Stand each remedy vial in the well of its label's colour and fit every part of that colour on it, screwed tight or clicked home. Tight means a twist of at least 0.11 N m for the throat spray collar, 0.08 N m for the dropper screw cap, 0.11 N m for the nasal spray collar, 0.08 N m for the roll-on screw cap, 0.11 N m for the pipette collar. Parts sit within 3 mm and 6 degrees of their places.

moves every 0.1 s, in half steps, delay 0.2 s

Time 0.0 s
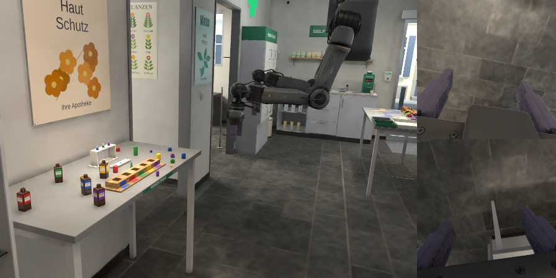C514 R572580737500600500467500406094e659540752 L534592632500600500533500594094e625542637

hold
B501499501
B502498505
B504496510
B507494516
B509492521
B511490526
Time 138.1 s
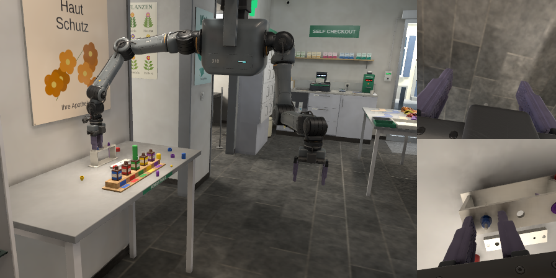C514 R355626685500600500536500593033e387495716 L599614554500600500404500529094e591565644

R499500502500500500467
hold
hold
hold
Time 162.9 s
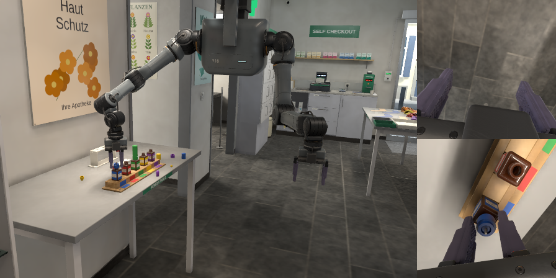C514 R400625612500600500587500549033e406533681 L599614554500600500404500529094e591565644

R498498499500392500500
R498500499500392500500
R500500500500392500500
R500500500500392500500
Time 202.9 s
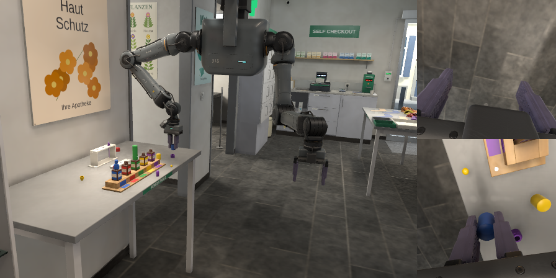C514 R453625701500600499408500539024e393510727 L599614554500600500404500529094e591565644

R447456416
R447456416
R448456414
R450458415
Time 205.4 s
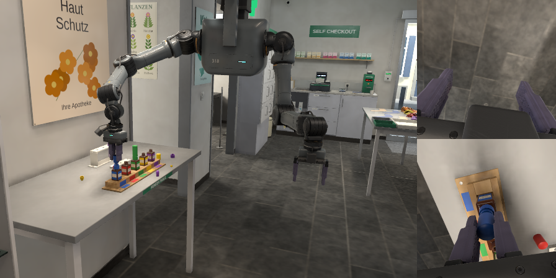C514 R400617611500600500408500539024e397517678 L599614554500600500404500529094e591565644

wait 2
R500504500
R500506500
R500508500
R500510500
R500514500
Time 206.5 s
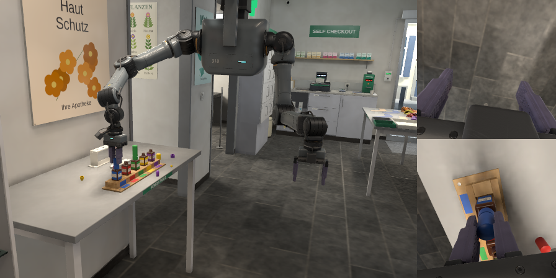C514 R400620611500600500408500539024e398518677 L599614554500600500404500529094e591565644

R501512502
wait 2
R501508502
R501502502500500500515
R501502502500500500511
R500502500
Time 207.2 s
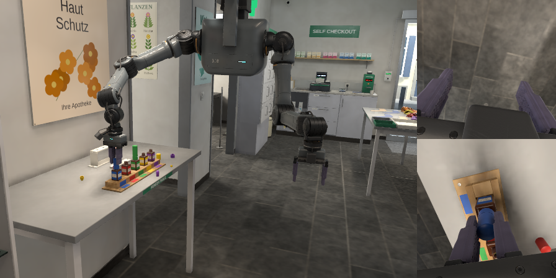C514 R400620611500600500408500539024e398519677 L599615554500600500404500529094e591565644

hold
hold
hold
R500498500
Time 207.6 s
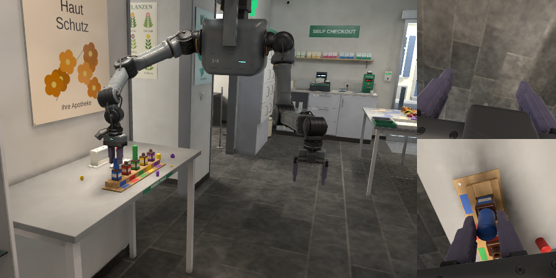C514 R400621611500600500408500539036e398519677 L599614554500600500404500529094e591565644

R500488500
R499474502
R496460505
R494454513500500500503
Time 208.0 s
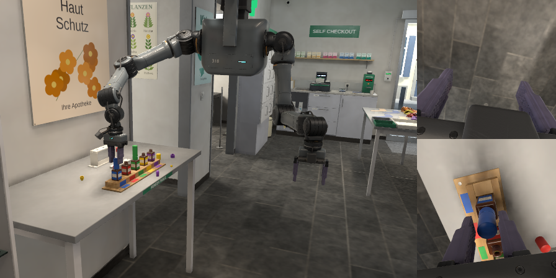C514 R400618612500600500408500539035e397517678 L599614554500600500404500529094e591565644

R485464539
R476480568
R468494591500500500495
R464500598
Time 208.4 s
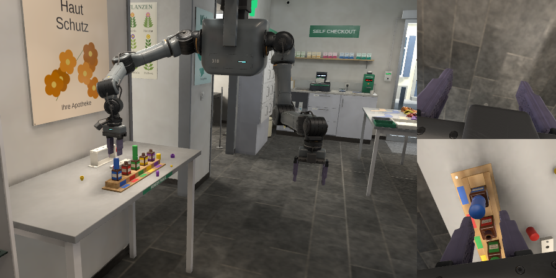C514 R397611618500600500408500539038e394514683 L599614554500600500404500529094e591565644

R463504600
R464506598
R464506598
R463506600
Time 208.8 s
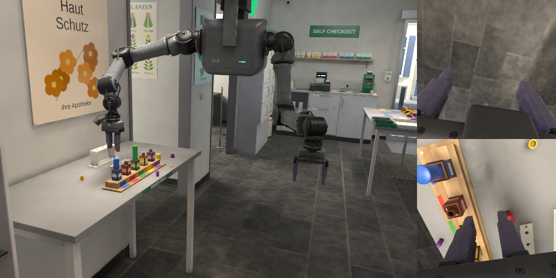C514 R389611639500600500408500539033e389507701 L599614554500600500404500529094e591565644

R463504600
R463504600
R461504599
R463506600
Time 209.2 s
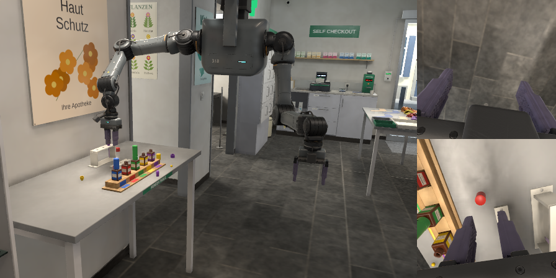C514 R381612661500600500408500539033e387496716 L599614554500600500404500529094e591565644

R464506598
R463506600
R462504602
R464504598
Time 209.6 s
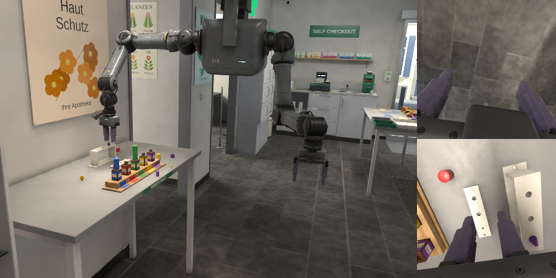C514 R373613683500600500408500539033e388486726 L599614554500600500404500529094e591565644

R466508588
R472512575
R481516551
R490516526
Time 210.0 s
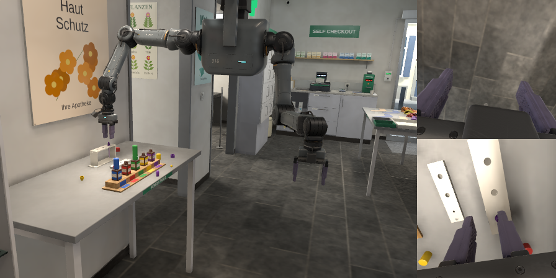C514 R365615704500600500408500539033e390479730 L599614554500600500404500529094e591565644

R498510508
hold
hold
R500510500
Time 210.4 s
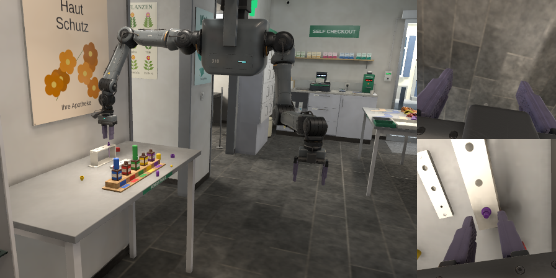C514 R363617709500600500408500539033e390479730 L599614554500600500404500529094e591565644

R500520500
R502532499
R502538499
R500530500
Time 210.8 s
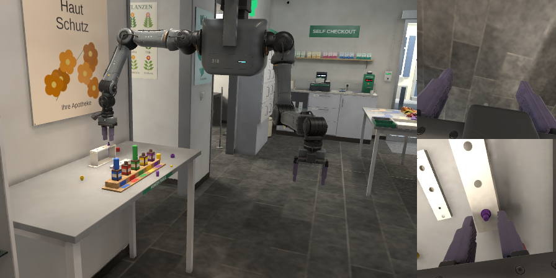C514 R363620709500600500408500539033e390481730 L599614554500600500404500529094e591565644

R500516500
R500506500
hold
hold
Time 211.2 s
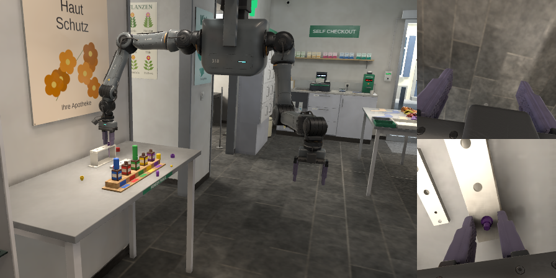C514 R364626709500600500408500539033e389487728 L599614554500600500404500529094e591565644

R500500500500500500467
hold
hold
hold
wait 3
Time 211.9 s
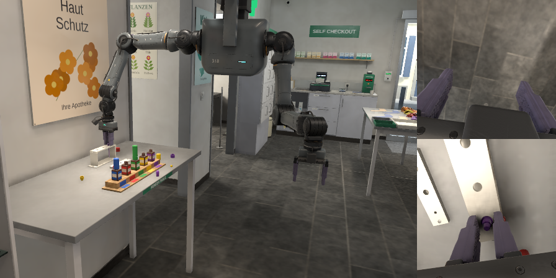C514 R364626709500600500408500539015e389487728 L599614554500600500404500529094e591565644

hold
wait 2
R498490499
R498476499
R500458500
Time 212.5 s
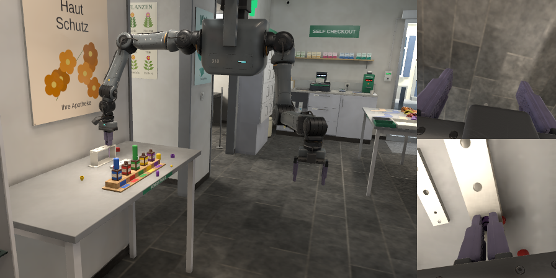C514 R364625709500600500408500539010e389486728 L599614554500600500404500529094e591565644

R502442499
R500424500e513444529
R501416498
R511428497
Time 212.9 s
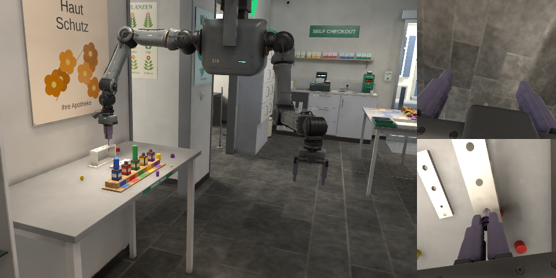C514 R364612709499600500408499539010e391476732 L599614554500600500404500529094e591565644

R526448491
R554466480
R577478470
R591490466
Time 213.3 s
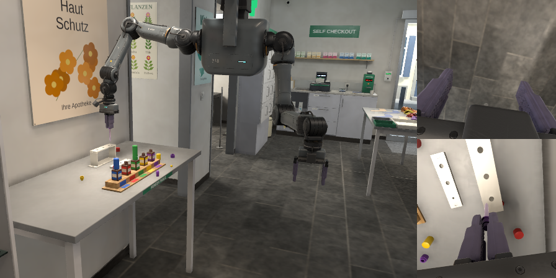C514 R370600706500600500408500539010e394465737 L599615554500600500404500529094e591565644

R596496463
R598496464
R598496464
R598496464
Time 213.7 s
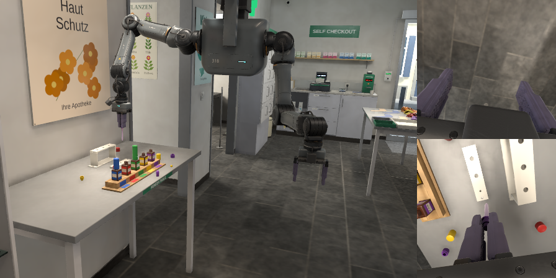C514 R388598699499600500408500539010e395463737 L599614554500600500404500529094e591565644

R600496462
R598496462
R593500465
R580510469
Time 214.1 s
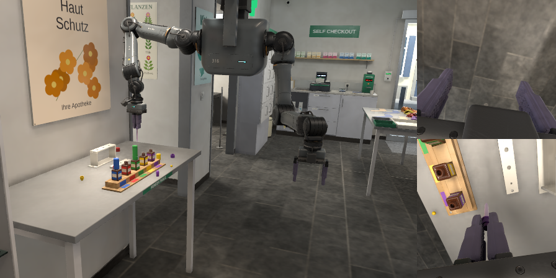C514 R410597691500600500408500539010e393467735 L599614554500600500404500529094e591565644

R563522477
R535526487
R514524496
R502514501
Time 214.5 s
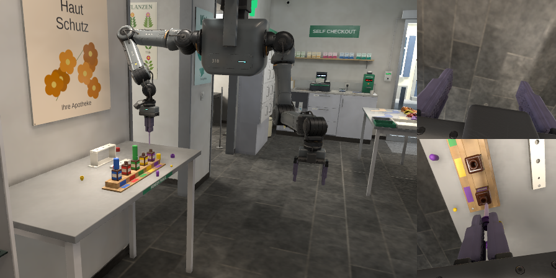C514 R426600685500600500408500539010e390479729 L599614554500600500404500529094e591565644

hold
R500500500
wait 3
R500502500
R501504498
R501510498
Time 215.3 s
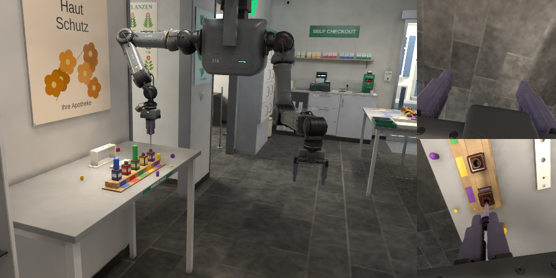C514 R426603685500600500408500539010e389483728 L599614554500600500404500529094e591565644

R500516500
R499530502
R500542500
R500548500
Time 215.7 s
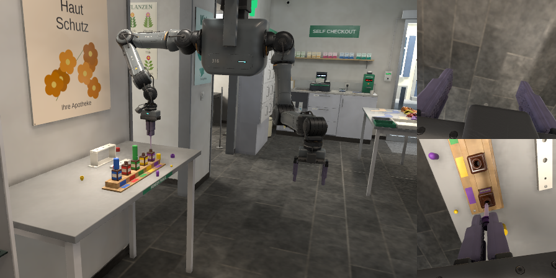C514 R427605685500600500408500539010e389484727 L599614554500600500404500529094e591565644

R500548500
R500548500
R500544500
R500532500
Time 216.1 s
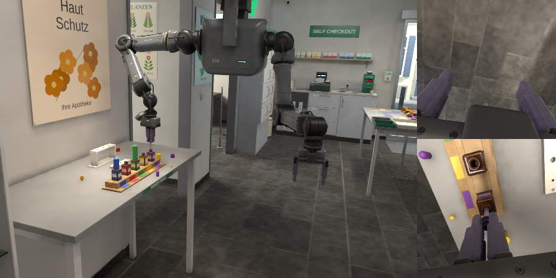C514 R427616685500600500408500539010e389494724 L599614554500600500404500529094e591565644

R500520500
hold
R500502500
hold
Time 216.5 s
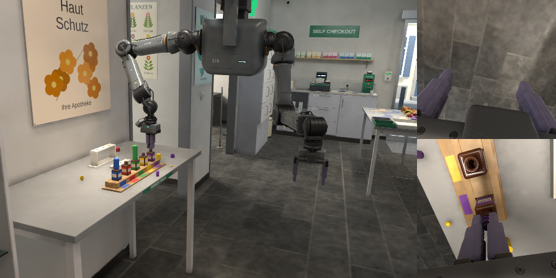C514 R426622685500600500408500539010e389497723 L599614554500600500404500529094e591565644

hold
R500502500
hold
R500502500
R500502500500500500515
